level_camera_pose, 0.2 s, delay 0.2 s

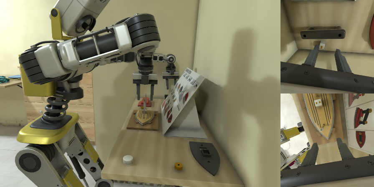R 28 217 783, 1 100 9, 100 0 -10, 50. L 229 257 1203, 11 99 10, -95 7 31, 42. Base. Camera 363, 0 24 97, 100 -2 0
R507554446501600509600500490050 L557564551511599510405507531042 B500500500

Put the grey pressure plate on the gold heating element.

R511551422500600506599500489050 L563572556517596523407508535042
